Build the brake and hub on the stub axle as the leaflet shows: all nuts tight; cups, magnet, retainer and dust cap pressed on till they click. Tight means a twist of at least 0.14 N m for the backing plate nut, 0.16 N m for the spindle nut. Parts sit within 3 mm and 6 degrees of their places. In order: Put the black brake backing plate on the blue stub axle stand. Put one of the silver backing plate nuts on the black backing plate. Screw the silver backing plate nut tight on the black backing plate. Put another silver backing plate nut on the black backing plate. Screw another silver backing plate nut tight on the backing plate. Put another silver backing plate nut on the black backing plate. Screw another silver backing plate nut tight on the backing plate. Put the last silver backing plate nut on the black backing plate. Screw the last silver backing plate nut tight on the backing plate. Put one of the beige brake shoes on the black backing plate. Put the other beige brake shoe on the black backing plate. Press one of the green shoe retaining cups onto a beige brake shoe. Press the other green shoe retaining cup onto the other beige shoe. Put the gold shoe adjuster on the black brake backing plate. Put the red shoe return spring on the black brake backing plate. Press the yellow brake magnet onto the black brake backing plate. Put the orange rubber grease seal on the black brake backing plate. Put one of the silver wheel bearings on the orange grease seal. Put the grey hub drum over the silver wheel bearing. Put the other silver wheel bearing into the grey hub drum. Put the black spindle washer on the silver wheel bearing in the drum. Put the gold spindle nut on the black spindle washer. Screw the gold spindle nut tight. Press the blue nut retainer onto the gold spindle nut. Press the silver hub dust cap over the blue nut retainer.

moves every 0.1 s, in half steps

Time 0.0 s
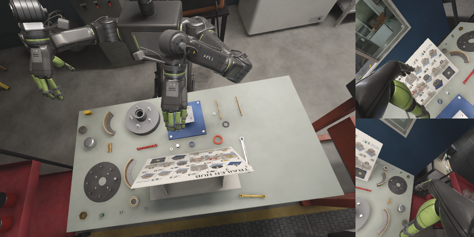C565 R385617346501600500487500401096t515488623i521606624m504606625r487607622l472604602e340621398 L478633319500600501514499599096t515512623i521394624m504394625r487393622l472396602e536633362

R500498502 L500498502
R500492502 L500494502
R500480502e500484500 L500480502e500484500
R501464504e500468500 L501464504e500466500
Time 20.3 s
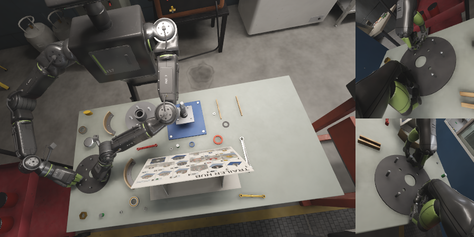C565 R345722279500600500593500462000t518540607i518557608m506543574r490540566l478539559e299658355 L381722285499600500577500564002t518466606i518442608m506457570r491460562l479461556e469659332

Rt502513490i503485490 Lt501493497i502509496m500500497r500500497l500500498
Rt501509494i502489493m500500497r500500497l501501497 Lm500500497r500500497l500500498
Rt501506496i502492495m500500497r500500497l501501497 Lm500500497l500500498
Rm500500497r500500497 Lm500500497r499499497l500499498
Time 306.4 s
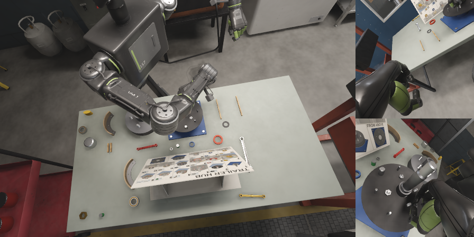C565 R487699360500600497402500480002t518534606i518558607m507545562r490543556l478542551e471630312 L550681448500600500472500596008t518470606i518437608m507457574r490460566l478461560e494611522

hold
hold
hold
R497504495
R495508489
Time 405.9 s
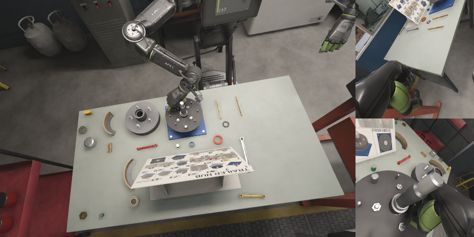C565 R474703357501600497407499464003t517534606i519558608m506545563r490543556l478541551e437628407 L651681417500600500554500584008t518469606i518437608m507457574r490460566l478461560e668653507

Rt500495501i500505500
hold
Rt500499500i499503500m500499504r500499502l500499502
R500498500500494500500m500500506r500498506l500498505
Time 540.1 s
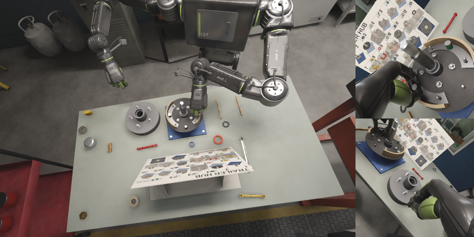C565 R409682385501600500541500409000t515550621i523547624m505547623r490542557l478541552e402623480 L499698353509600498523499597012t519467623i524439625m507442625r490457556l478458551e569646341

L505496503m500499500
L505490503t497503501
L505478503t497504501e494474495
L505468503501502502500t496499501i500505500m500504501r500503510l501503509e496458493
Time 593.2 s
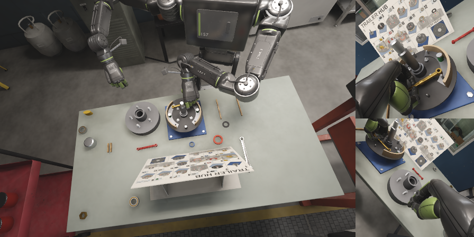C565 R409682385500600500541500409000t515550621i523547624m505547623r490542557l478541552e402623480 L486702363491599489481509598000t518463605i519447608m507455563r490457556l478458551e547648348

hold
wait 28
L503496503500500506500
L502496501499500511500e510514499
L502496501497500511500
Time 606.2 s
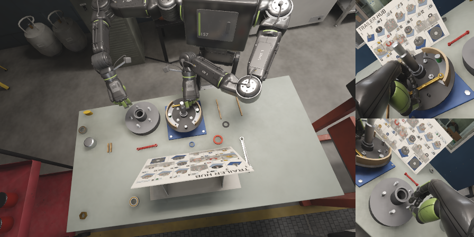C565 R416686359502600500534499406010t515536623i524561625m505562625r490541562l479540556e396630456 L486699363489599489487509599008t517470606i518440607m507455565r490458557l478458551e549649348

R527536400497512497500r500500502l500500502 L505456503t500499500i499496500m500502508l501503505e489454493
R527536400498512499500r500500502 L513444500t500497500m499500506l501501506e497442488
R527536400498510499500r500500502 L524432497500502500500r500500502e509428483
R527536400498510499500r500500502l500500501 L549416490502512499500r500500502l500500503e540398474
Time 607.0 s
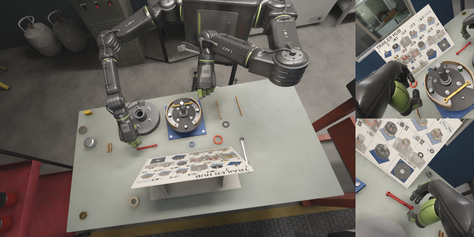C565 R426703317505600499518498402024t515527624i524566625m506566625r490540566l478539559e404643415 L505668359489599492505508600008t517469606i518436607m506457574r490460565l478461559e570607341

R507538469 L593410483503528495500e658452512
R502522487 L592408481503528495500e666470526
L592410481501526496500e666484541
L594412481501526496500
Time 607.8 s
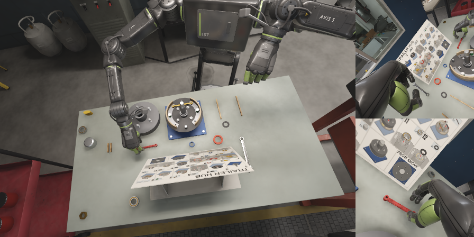C565 R428708313505600498518497402024t515527624i524566625m506566625r490540566l479539560e407646411 L547635350493600499545504589008t517469606i518436607m506457574r490460566l478461560e636608364

R501498502 L612546475501526496500
L606568477501526496500
L602576478498528494500
L598578479498528494500
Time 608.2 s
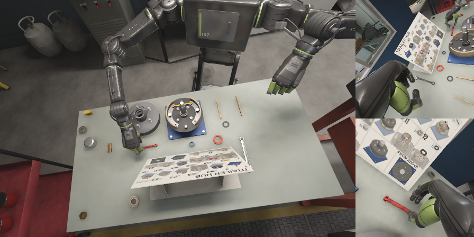C565 R428708313505600498518497402024t515527624i524566625m506566625r490540566l479539560e407646411 L570648345495600501562503578008t517469606i518436607m506457574r490460566l478461560e655625392

L598578479498528494500e528530609
L598576479498528494500e515522587
L596576480498528494500e507518567
L587576483499526496500
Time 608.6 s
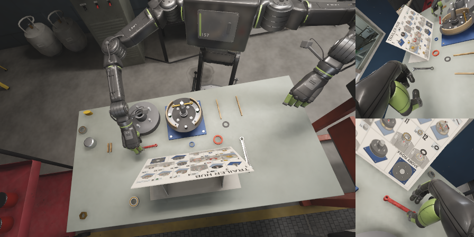C565 R428708313505600498518497402024t515527624i524566625m506566625r490540566l479539560e407646411 L592666341498600501576501564008t517469606i518436607m506457574r490460566l478461560e659630412

L577574484499524496500
L555564490499514496500
L530548495
L513526500
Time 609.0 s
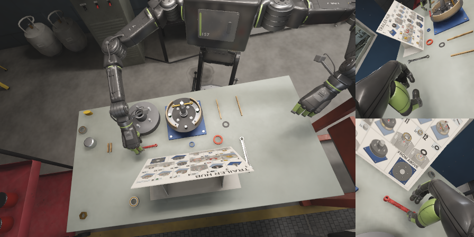C565 R428708313505600498518497402024t515527624i524566625m506566625r490540566l479539560e407646411 L604680338499600500583500556008t517469606i518436607m506457574r490460566l478461560e659630416

hold
hold
hold
hold
hold
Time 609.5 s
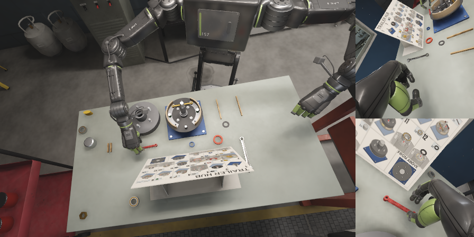C565 R428708313505600498518497402024t515527624i524566625m506566625r490540566l479539560e407646411 L605681338500600500583500556008t517469606i518436607m506457574r490460566l478461560e659630416

R497496503 L494496502
hold
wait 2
Rt500499501i500502501m500499500
Rt500491502i499512502m500493496
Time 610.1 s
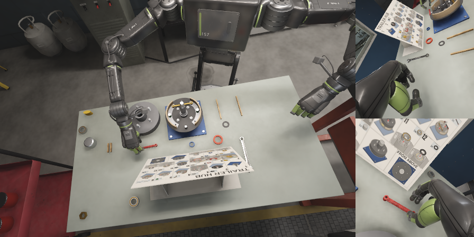C565 R427708313505600498518497402024t515527624i524567625m506566625r490540566l479539560e407646411 L604681338500600500583500556008t517469606i518436607m506457574r490460566l478461560e659630416

Rt500477502i497525502m499481478
Rt500468499i496533498m500480462
Rt501471497i493526496m501486461
Rm501497474
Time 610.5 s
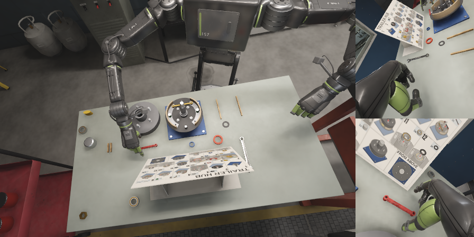C565 R427708313505600498518497402061t515496625i519601625m506544587r490540566l479539560e407646411 L604681338500600500583500556008t517469606i518436607m506457574r490460566l478461560e659630416

Rt500492498
Rm500500495
hold
hold
hold
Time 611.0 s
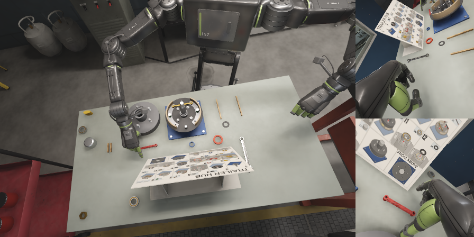C565 R427708313505600498518497402071t515488623i516605624m506543575r490540566l479539560e407646411 L604681338500600500583500556008t517469606i518436607m506457574r490460566l478461560e659630416

R501510502t500515501i499484500
R499522502t500516501i499482498
R499526502t500514498i500485494
R501526502t500509493i501487484
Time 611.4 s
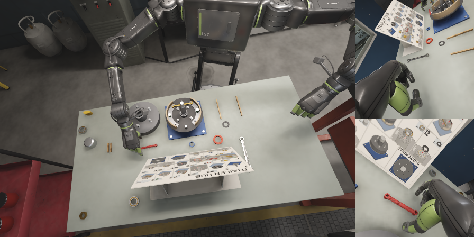C565 R427712313505600498518497402046t515504624i515587622m506543575r490540566l479539560e408648411 L604681338500600500583500556008t517469606i518436607m506457574r490460566l478461560e659630416

R501526502t501511485i501489486
R499522502t501510485i501490491
R499514504t501511489i501491497
Rt501511495i501495499
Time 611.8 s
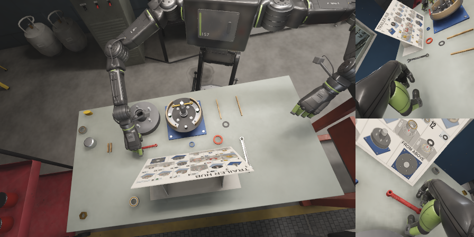C565 R427717313505600498518497402026t516517608i517573608m506543575r490540566l479539560e409650410 L604681338500600500583500556008t517469606i518436607m506457574r490460566l478461560e659630416

Ri501495500
Rt500502500i500496500
hold
Rt500501500
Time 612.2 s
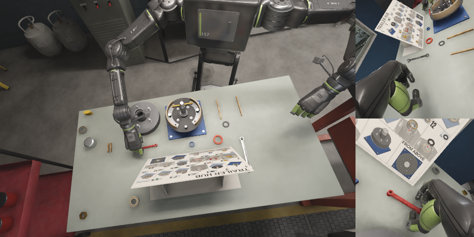C565 R427717313505600498518497402016t517523606i517567607m506543575r490540566l479539560e409650410 L604681338500600500583500556008t517469606i518436607m506457574r490460566l478461560e659630416

Rt500503500
R498498501t500501500
R500506500t500503499i500496499m500500499r500500499l500500499
R501514498t500502500i500500501r500499500l500501500
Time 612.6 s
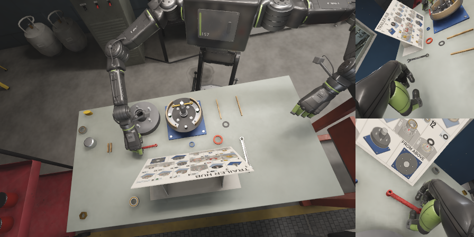C565 R427717313505600498518497402013t517526606i517566607m506543574r490540566l479539559e409651410 L604681338500600500583500556008t517469606i518436607m506457574r490460566l478461560e659630416

R502518499t500503499i500497499r500500499l500500499
R501516502t501500500i500502500r500500501l500500501
R499514502m500500501
R499510502t500499501
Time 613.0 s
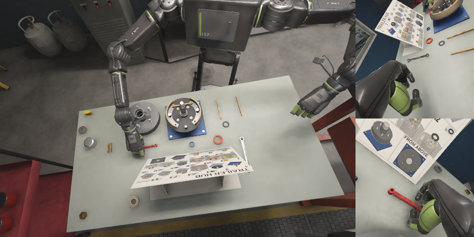C565 R427721313505600498518497402012t518528606i518566607m506543574r490540566l479539560e410653409 L604681338500600500583500556008t517469606i518436607m506457574r490460566l478461560e659630416

R499508502
R501508502
R501504502
hold
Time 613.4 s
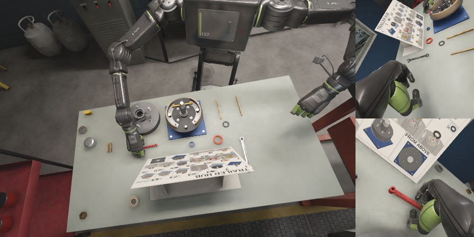C565 R427723313505600498518497402012t517527606i518567607m506543575r490540566l479539560e411653409 L604681338500600500583500556008t517469606i518436607m506457574r490460566l478461560e659630416

hold
Rt500501500i500499500r500500499
R501500502t500503499i500497499m500500498r500500497l500500498
Rt500504499m500500497l501500497
Rt501504499i501497499m500500497r500500497
Rm500500497r500500497l501501497
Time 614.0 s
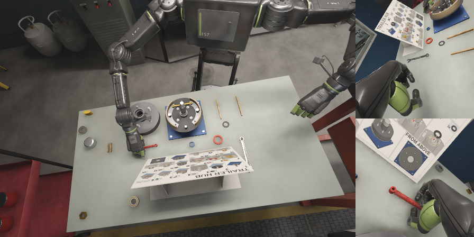C565 R428723312505600498518497402007t517531605i518564606m506543571r490540563l479539557e411653409 L604681338500600500583500556008t517469606i518436607m506457574r490460566l478461560e659630416

Ri500498500m500500497r500500497
Rt500502500m500500497r500500497l500500498
Ri500498500m500500497r500500497l500500498
Rt500502500i500498500m500500497r500501498l500500498
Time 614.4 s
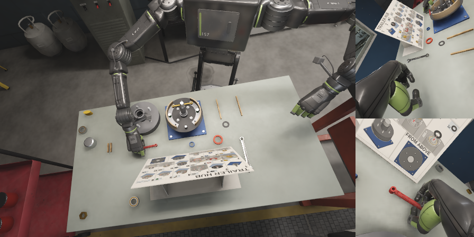C565 R428723313505600498518497402003t518533605i518561606m506543567r490540559l479540554e411653409 L604681338500600500583500556008t517469606i518436607m506457574r490460566l478461560e659630416

Rt500503501i500497501m500500506r500500506l500499505
Ri500497501
Ri500496501
Rt500498500i500499500
Rt500501498i500498498m500501499r500501499l500501499
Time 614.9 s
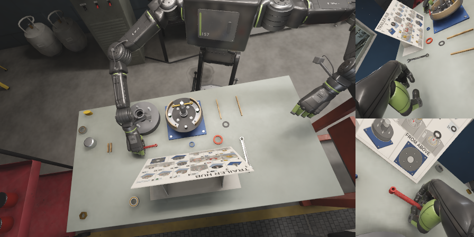C565 R428723312505600498518497402001t518535606i518559608m506543574r490540566l479539559e411653409 L604681338500600500583500556008t517469606i518436607m506457574r490460566l478461560e659630416

Rt500502498m500500497r500500497l501500497
Rt500504499i500497499m500500497l501501497
Rm500500497r500500497
Rm500500497r500500497l500500498
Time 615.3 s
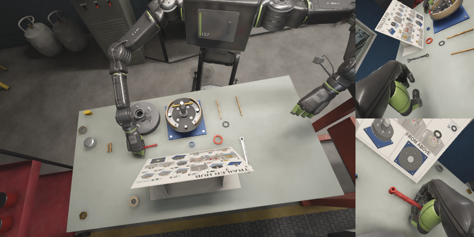C565 R428723313505600498518497402000t518536605i518558607m506543570r490540562l479540556e411653409 L604681338500600500583500556008t517469606i518436607m506457574r490460566l478461560e659630416

Rm500500497l500500498
Ri501497499m500500497r500500497l500500498
Rm500500497l500501498
Rr500501498
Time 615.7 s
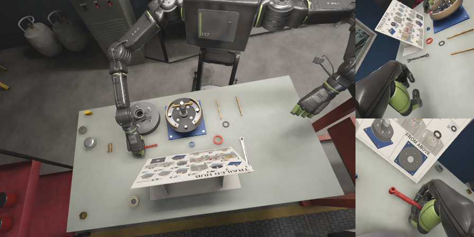C565 R428723313505600498518497402000t518536606i519558608m507544566r490540559l479540553e411653409 L604681338500600500583500556008t517469606i518436607m506457574r490460566l478461560e659630416

hold
Rm500501499r499501499l500501499
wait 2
R499496502t501508496i501492496m500500501r500501500
R499494502t502515491i502486491
Rt503520488i504482488m500500499
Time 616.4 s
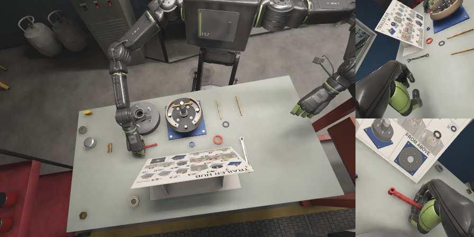C565 R428723313505600498518497402000t518537605i519557607m506544565r490542558l478541552e411653409 L604681338500600500583500556008t517469606i518436607m506457574r490460566l478461560e659630416

R500494500i503482488r500501499l500500499
R500492500r500501498
R501490502m500501499
R499486502e496488499
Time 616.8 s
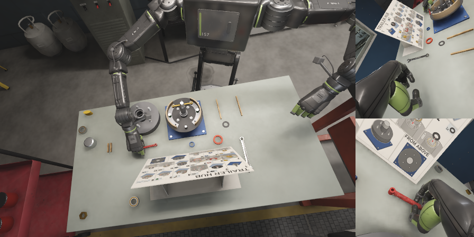C565 R428722312505600498518497402000t518538605i519557607m506545564r490543556l478541551e411653409 L604681338500600500583500556008t517469606i518436607m506457574r490460566l478461560e659630416

R499480502m500500499
R499474502
R499472502
R499468502
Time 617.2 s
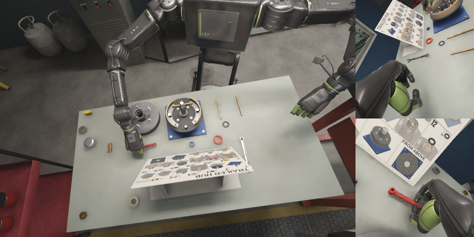C565 R427717312505600498518497402000t518538605i519557607m507545563r490543556l478541551e409650409 L604681338500600500583500556008t517469606i518436607m506457574r490460566l478461560e659630416

R501468502
R501480502
hold
hold
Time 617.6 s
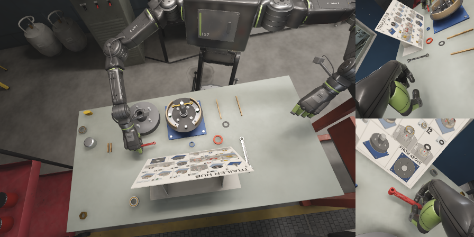C565 R428713313505600498518497402000t518538605i519557607m507545563r490543556l478541551e408648410 L604681338500600500583500556008t517469606i518436607m506457574r490460566l478461560e659630416

R511472507
R525448514
R546430522499502498500
R566428533499504498500
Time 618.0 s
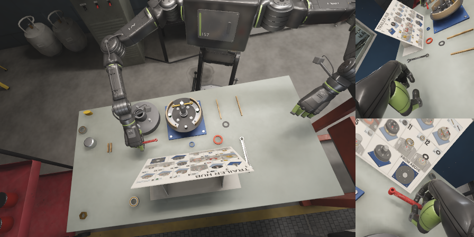C565 R433704315505600498517497402000t518538605i519557607m507545563r490543556l478541551e406645412 L604681338500600500583500556008t517469606i518436607m506457574r490460566l478461560e659630416

R576428538500504500500e487468512
R580436539500504500500e492474507
R587448541499504498500e498484499
R592460544499504498500e503494491
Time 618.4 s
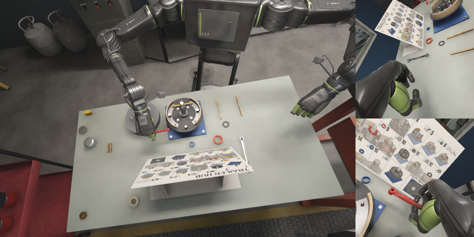C565 R450691323505600497514496401000t518538605i519557607m507545563r490543556l478541551e404639414 L604681338500600500583500556008t517469606i518436607m506457574r490460566l478461560e659630416

R597480546499504498500e508498483
R597496546500504500500e514510475
R592512544500504500500e520522469
R580522539e524526468
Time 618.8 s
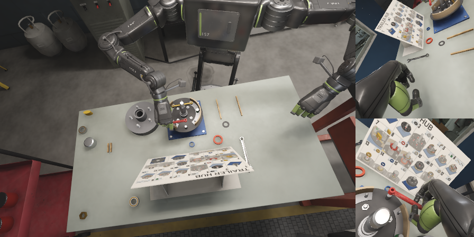C565 R471690333505600496510495401000t518538605i519557607m507545563r490543556l478541551e407641410 L604681338500600500583500556008t517469606i518436607m506457574r490460566l478461560e659630416

R557532529501502498500e518526478
R532532518e513522488
R514520511
hold
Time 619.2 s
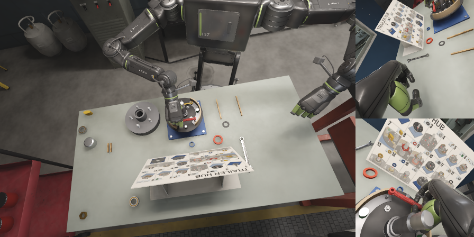C565 R479696337506600496509496400000t518538605i519557607m507545563r490543556l478541551e410645407 L604681338500600500583500556008t517469606i518436607m506457574r490460566l478461560e659630416

hold
hold
R502514508499500504500
R502526508502500506500
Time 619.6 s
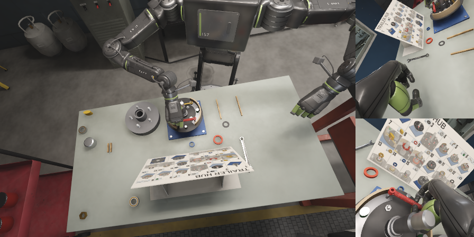C565 R479697337505600497509497400000t517538605i519557607m507545563r490543556l478541551e410646406 L604681338500600500583500556008t517469606i518436607m506457574r490460566l478461560e659630416

R503526510t504518489i504481486l500501499
R505518511
R505510511
R505510511
